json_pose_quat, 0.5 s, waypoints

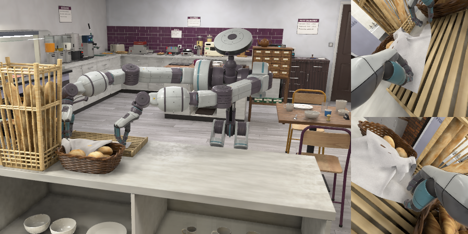R 789 -814 990, 1 0 -100, 98 20 1, 34, tips 21 31 153, 30 85 155, 6 85 155. L 730 -511 964, 0 1 -100, -77 64 0, 0, tips 22 -58 152, 30 -70 153, 5 -62 154. Camera 2397 190 1599, -94 -23 -27, -24 97 1
{"right": {"position": [0.789, -0.814, 0.990], "rotation": [0.003, 0.633, 0.774, 0.002], "gripper": 0.034, "thumb": [0.021, 0.031, 0.153], "index": [0.030, 0.085, 0.155], "middle": [0.006, 0.085, 0.155]}, "left": {"position": [0.730, -0.511, 0.964], "rotation": [0.004, -0.426, 0.905, 0.003], "gripper": 0.000, "thumb": [0.022, -0.058, 0.152], "index": [0.030, -0.070, 0.153], "middle": [0.005, -0.062, 0.154]}}

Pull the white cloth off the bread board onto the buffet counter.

{"right": {"position": [0.790, -0.815, 0.988], "thumb": [0.021, 0.032, 0.153], "middle": [0.006, 0.085, 0.154]}, "left": {"position": [0.729, -0.512, 0.981], "rotation": [0.004, -0.390, 0.921, 0.003], "gripper": 0.036, "thumb": [0.022, -0.027, 0.154], "index": [0.030, -0.089, 0.155], "middle": [0.004, -0.095, 0.156]}}
